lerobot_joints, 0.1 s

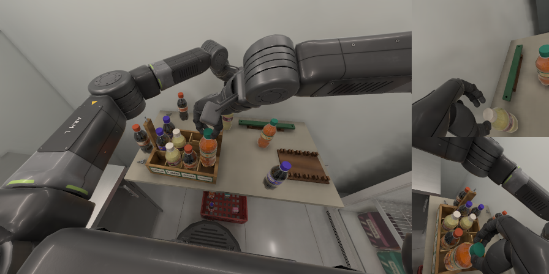R joints 117 28 -94 124 86 -59 52, 329 36 1195, 0 0 -100, 61 79 0, 19, tips 15 28 124, 24 62 125, 5 63 125, -10 42 56, -22 42 51. L joints 91 10 -85 59 84 -59 7, 617 -37 1119, 0 0 -100, -73 68 0, 34, tips 15 -22 124, 24 -71 125, 7 -71 125, -10 -40 66, -21 -39 60. Torso joints 396. Head 7 50. Camera 70 10 1483, 64 8 -77, 12 -99 0
{"right_j1.pos": 117.1, "right_j2.pos": 27.8, "right_j3.pos": -93.7, "right_j4.pos": 124.1, "right_j5.pos": 86.4, "right_j6.pos": -58.6, "right_j7.pos": 51.6, "right_grip.pos": 20, "right_thumb_x.pos": 14.9, "right_thumb_y.pos": 28.2, "right_thumb_z.pos": 124.1, "right_index_x.pos": 24.3, "right_index_y.pos": 61.8, "right_index_z.pos": 125.2, "right_middle_x.pos": 5.3, "right_middle_y.pos": 62.9, "right_middle_z.pos": 124.9, "right_ring_x.pos": -9.8, "right_ring_y.pos": 42.2, "right_ring_z.pos": 56.0, "right_little_x.pos": -21.7, "right_little_y.pos": 41.7, "right_little_z.pos": 51.2, "left_j1.pos": 91.5, "left_j2.pos": 9.7, "left_j3.pos": -84.6, "left_j4.pos": 58.8, "left_j5.pos": 83.8, "left_j6.pos": -59.0, "left_j7.pos": 7.3, "left_grip.pos": 35, "left_thumb_x.pos": 14.7, "left_thumb_y.pos": -22.4, "left_thumb_z.pos": 124.1, "left_index_x.pos": 23.7, "left_index_y.pos": -71.3, "left_index_z.pos": 125.2, "left_middle_x.pos": 6.5, "left_middle_y.pos": -71.5, "left_middle_z.pos": 125.2, "left_ring_x.pos": -9.7, "left_ring_y.pos": -40.3, "left_ring_z.pos": 66.0, "left_little_x.pos": -21.4, "left_little_y.pos": -38.9, "left_little_z.pos": 59.8, "t1.pos": 396.0, "pan.pos": 7.1, "tilt.pos": 50.0}

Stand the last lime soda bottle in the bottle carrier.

{"right_j1.pos": 117.1, "right_j2.pos": 27.8, "right_j3.pos": -93.7, "right_j4.pos": 124.0, "right_j5.pos": 86.4, "right_j6.pos": -58.6, "right_j7.pos": 51.5, "right_grip.pos": 5, "right_thumb_x.pos": 16.9, "right_thumb_y.pos": 47.8, "right_thumb_z.pos": 118.1, "right_index_x.pos": 22.3, "right_index_y.pos": 51.5, "right_index_z.pos": 121.6, "right_middle_x.pos": 5.4, "right_middle_y.pos": 54.7, "right_middle_z.pos": 121.7, "right_ring_x.pos": -9.9, "right_ring_y.pos": 42.4, "right_ring_z.pos": 55.8, "right_little_x.pos": -21.4, "right_little_y.pos": 41.7, "right_little_z.pos": 51.2, "left_j1.pos": 91.4, "left_j2.pos": 9.6, "left_j3.pos": -84.5, "left_j4.pos": 58.4, "left_j5.pos": 83.9, "left_j6.pos": -59.0, "left_j7.pos": 6.9, "left_grip.pos": 35, "left_thumb_x.pos": 14.8, "left_thumb_y.pos": -22.3, "left_thumb_z.pos": 124.2, "left_index_x.pos": 23.8, "left_index_y.pos": -71.0, "left_index_z.pos": 125.2, "left_middle_x.pos": 6.6, "left_middle_y.pos": -71.5, "left_middle_z.pos": 125.1, "left_ring_x.pos": -9.7, "left_ring_y.pos": -40.3, "left_ring_z.pos": 65.5, "left_little_x.pos": -21.3, "left_little_y.pos": -39.2, "left_little_z.pos": 59.9, "t1.pos": 396.0, "pan.pos": 7.1, "tilt.pos": 50.0}
